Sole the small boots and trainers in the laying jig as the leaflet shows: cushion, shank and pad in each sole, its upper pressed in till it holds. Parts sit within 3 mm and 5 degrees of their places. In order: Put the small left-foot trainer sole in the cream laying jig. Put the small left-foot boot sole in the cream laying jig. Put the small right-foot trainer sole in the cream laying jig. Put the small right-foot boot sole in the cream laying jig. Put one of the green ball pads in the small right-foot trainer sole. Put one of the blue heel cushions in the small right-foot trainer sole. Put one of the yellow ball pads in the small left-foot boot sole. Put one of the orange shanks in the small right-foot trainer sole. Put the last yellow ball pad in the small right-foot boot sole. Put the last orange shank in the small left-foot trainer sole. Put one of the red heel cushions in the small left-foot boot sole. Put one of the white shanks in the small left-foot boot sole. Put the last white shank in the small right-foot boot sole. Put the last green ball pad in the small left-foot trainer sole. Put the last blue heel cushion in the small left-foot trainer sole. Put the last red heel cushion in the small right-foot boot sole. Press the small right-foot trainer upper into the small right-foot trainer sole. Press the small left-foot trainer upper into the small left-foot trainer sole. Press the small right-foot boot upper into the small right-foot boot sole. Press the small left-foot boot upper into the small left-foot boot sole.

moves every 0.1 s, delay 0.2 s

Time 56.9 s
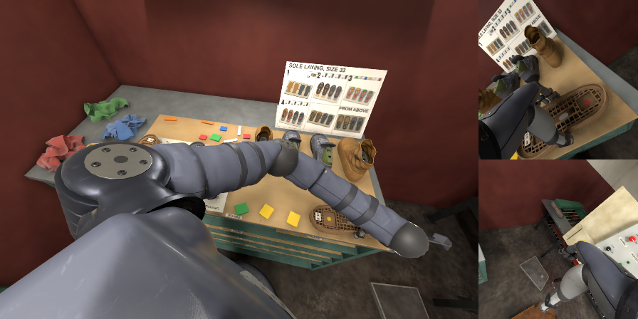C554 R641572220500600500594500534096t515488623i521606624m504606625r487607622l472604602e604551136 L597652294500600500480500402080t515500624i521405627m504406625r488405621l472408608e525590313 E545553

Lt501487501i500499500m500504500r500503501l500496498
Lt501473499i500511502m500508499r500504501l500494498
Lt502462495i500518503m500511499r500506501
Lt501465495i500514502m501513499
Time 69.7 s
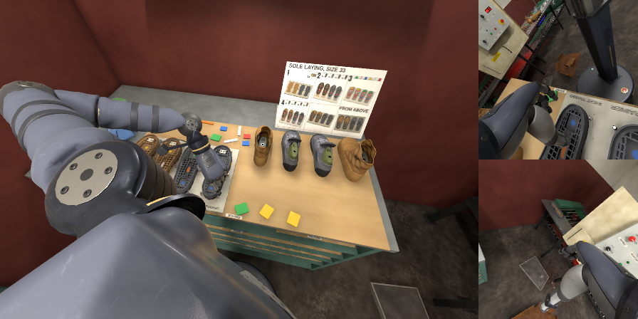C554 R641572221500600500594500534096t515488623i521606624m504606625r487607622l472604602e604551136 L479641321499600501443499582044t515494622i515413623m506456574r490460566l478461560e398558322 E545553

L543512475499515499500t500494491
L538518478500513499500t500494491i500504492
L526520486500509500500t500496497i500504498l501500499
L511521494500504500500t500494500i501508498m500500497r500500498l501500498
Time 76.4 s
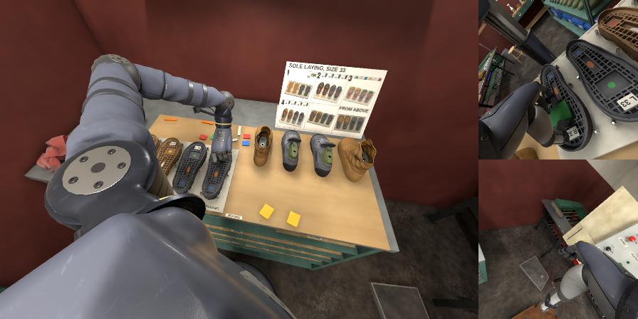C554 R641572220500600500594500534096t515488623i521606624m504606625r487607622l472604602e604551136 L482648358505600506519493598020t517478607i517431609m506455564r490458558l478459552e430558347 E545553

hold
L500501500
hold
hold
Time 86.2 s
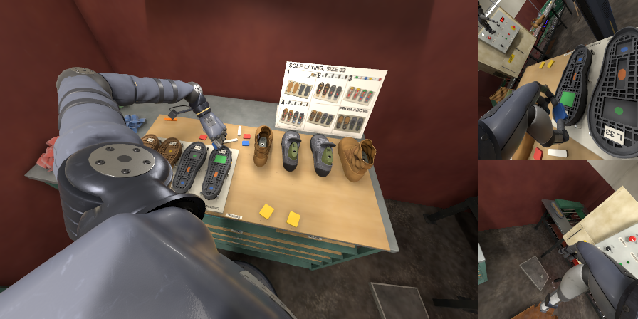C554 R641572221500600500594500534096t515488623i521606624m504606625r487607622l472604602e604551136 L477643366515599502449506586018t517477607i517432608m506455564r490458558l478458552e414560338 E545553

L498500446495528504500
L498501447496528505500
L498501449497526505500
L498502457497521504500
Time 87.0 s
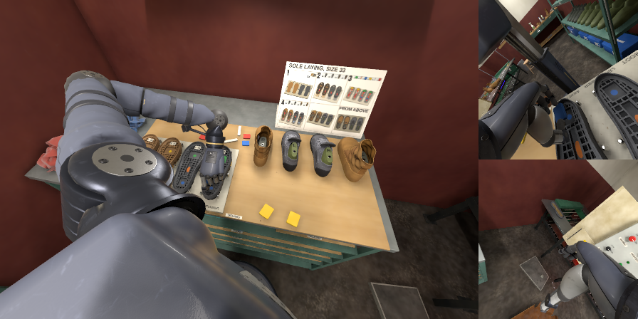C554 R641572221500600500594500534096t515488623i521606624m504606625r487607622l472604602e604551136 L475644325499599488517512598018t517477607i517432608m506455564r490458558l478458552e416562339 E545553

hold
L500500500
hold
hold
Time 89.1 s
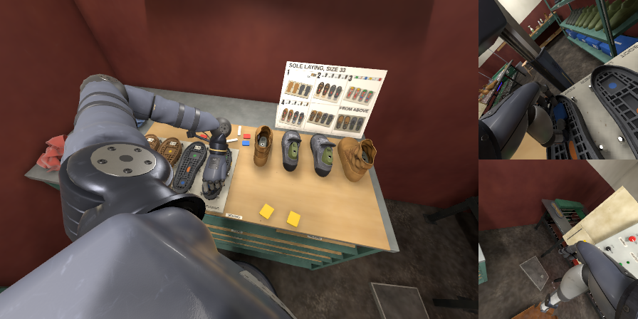C554 R641572221500600500594500534096t515488623i521606624m504606625r487607622l472604602e604551136 L475651325497599486517514597018t517477607i517432608m506455564r490458558l478458552e421565341 E545553

Lt500501500i500499500
Lt500503500i500498500
Lt500504500i500496500
Lt500502500m500501504r500500502l500501502
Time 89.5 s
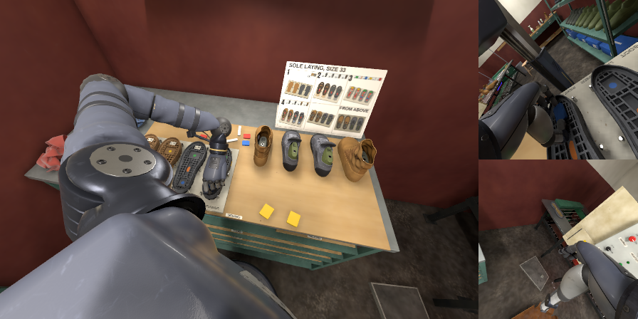C554 R641572221500600500594500534096t515488623i521606624m504606625r487607622l472604602e604551136 L475651325497599486517514597019t517477607i517432608m506455564r490458558l478458552e421565341 E545553

Lt499500499m500501507l501503503
Lm500501507r500501506l500501503
L500500500m500500505l500500502
L500498500m500500503r500501505l500500502
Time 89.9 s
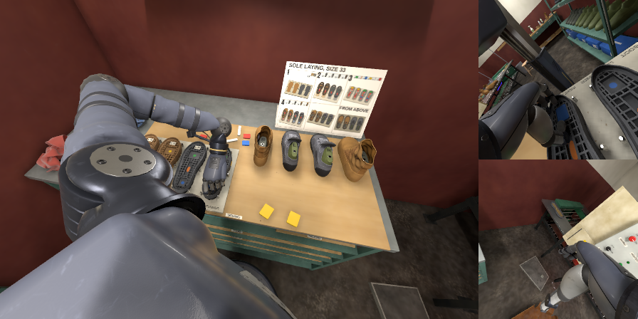C554 R641572221500600500594500534096t515488623i521606624m504606625r487607622l472604602e604551136 L475651325497599486517514597022t517480607i517428608m506456570r490458560l479460554e421566341 E545553

L500495500m500500502r500500502
L500493500r500500502l500500502
L500492500
L501494501l500500502
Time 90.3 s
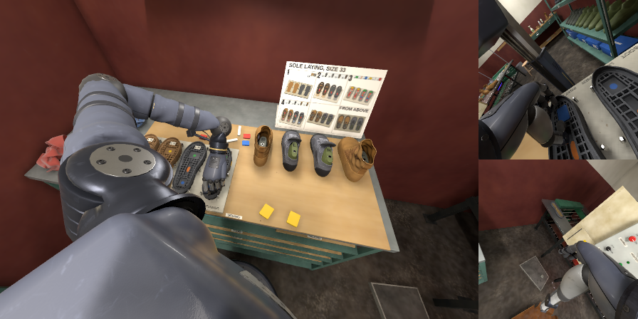C554 R641572221500600500594500534096t515488623i521606624m504606625r487607622l472604602e604551136 L475649325497599486517514597022t516479606i517428608m506457574r490459565l478460557e420565341 E545553

L501498501
hold
Ll501501501
L500499500
L500490499
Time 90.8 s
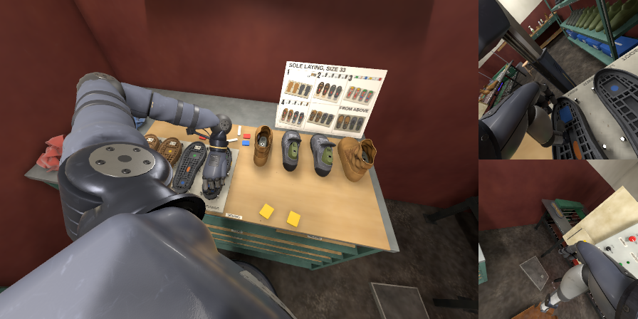C554 R641572220500600500594500534096t515488623i521606624m504606625r487607622l472604602e604551136 L476647325497599486517515597022t516479606i517428608m506457574r490459566l478460559e420564341 E545553

L503482498500497500500t500501500i499498499
L517484492502488500500
L533490486503479500500t500502500i499498499
L543497483503473500500i500499500
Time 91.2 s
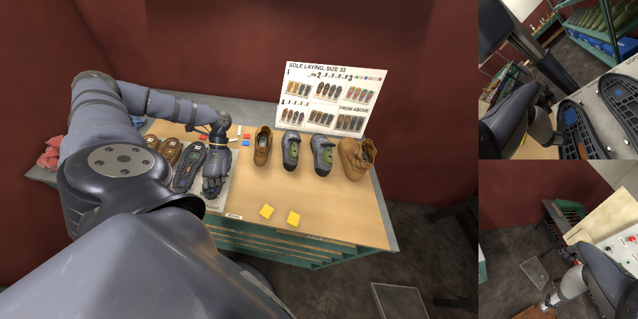C554 R641572221500600500594500534096t515488623i521606624m504606625r487607622l472604602e605551136 L479642324498599487509513599023t516480606i516426608m506457574r490460566l479461560e418563340 E545553

L546503481504470500500t500502500i500498500
L548506480504468500500
L548508481504468500500t500502500i500497500
L548507481504469501500e519510509
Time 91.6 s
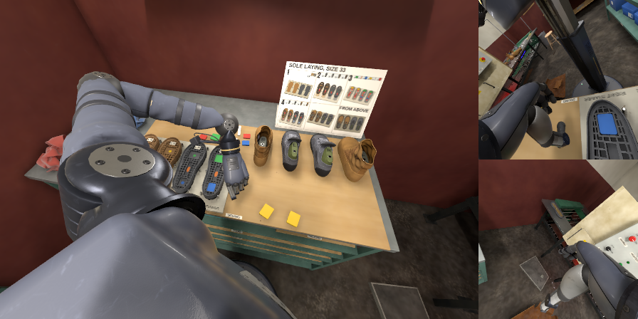C554 R641572220500600500594500534096t515488623i521606624m504606625r487607622l472604602e604551136 L496642317501600492472508596026t516482606i516425607m506457574r490460566l479461560e420564341 E545553

L548506481504470501500t499502501e526510511
L544510483503473501500e528514510
L538516485502477500500e528520507
L523520490501485500500
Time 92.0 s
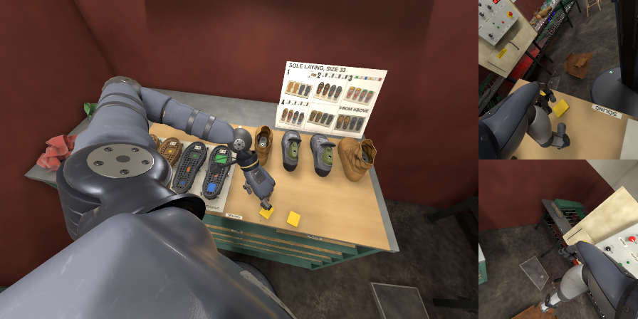C554 R641572221500600500594500534096t515488623i521606624m504606625r487607622l472604602e604551136 L517645309500600499432501573029t516484607i516422607m506457574r490460566l479461560e429569345 E545553

L508520495
L501513499
hold
L500501500
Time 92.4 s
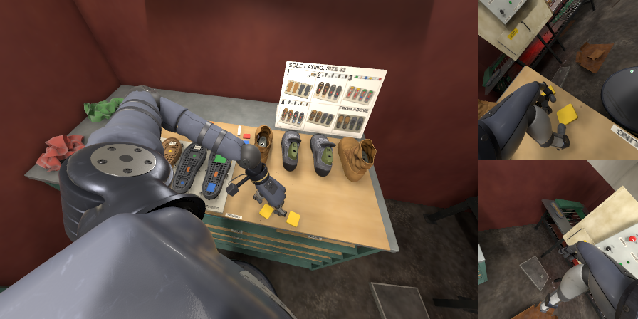C554 R641572220500600500594500534096t515488623i521606624m504606625r487607622l472604602e604551136 L525653305499600499420500560030t515484607i516422607m506457574r490460566l479461560e438576347 E545553

hold
hold
hold
L500505500
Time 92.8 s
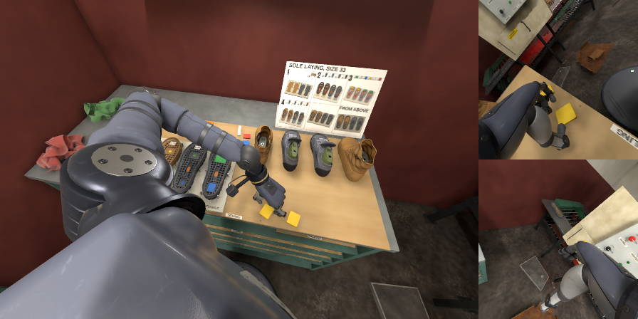C554 R641572221500600500594500534096t515488623i521606624m504606625r487607622l472604602e604551137 L525654306500600500420500560030t515484607i516422607m506457574r490460566l479461560e438577347 E545553

L501511499
L501513499
L500512500
L500510500
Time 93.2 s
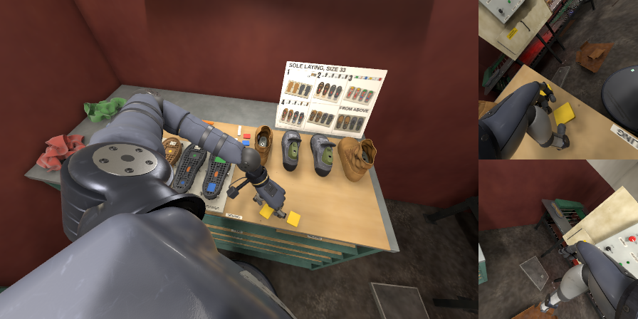C554 R641572221500600500594500534096t515488623i521606624m504606625r487607622l472604602e604551136 L526657305500600500420500560030t515484607i516422607m506457574r490460566l479461560e439578347 E545553

L500509500
L500505500
hold
hold
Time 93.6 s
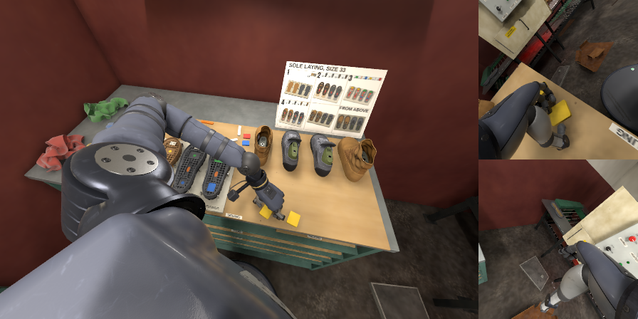C554 R641572220500600500594500534096t515488623i521606624m504606625r487607622l472604602e604551136 L526661305500600500420500560030t515484607i516422607m506457574r490460566l479461560e440580346 E545553

Lt501496499i500505500
hold
L500500500i500505500
Lt501496500i501505500
Li501505500
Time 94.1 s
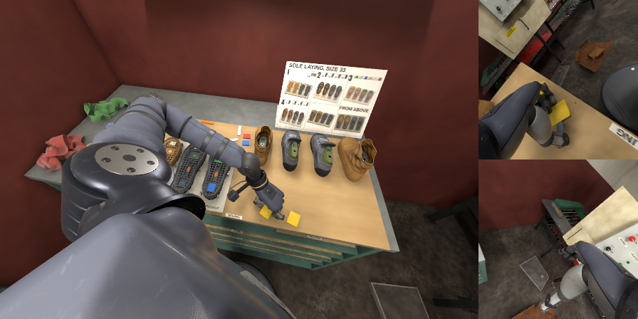C554 R641572221500600500594500534096t515488623i521606624m504606625r487607622l472604602e604551136 L526661305500600500420500560024t516481606i516427607m506457574r490460566l479461560e440580346 E545553

Lt500497500i500505500
Lt500501500i500501500
Lt499499499i500502499m500500498r500500498l500499498
Lt500498499i501503499m500500497r500500497l501500497
Lt500495499i500504499m500500497r500500497l501500497
L500498500m500500497r500500497l501500497
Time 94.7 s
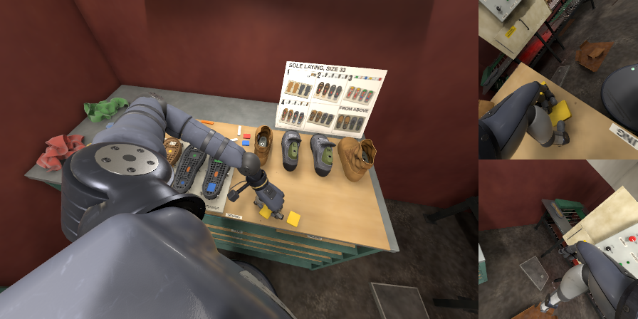C554 R641572221500600500594500534096t515488623i521606624m504606625r487607622l472604602e604551136 L526661305500600500420500560021t516479606i517431607m506456573r490460565l479461559e440580346 E545553

L500494500m500500497r500500497
L500489500t500497499i501505498m500500497r500500497l500500498
L500485500m500500497r500500497l500499498
L500484500
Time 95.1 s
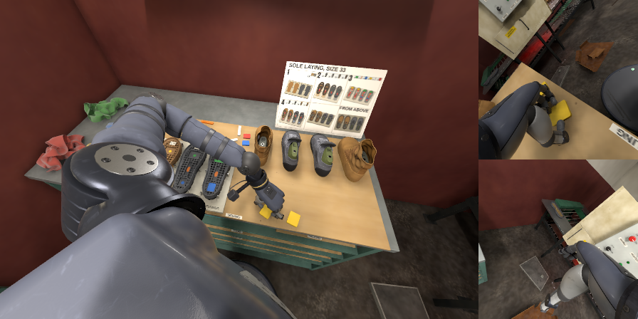C554 R641572220500600500594500534096t515488623i521606624m504606625r487607622l472604602e604551136 L526659305500600500420500560020t517478607i517430608m506456569r490460561l479461555e439579346 E545553

L499484499m500500497r500499498l500499498
L499489500
L500495500
Lm500499500r500499499l500499500
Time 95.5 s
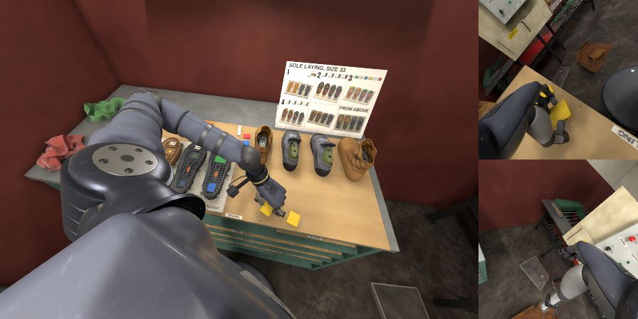C554 R641572221500600500594500534096t515488623i521606624m504606625r487607622l472604602e604551136 L526653305500600500420500560020t517478607i517430608m506456566r490460559l479460553e438577347 E545553

hold
hold
hold
L499490501
L495481505500498500500
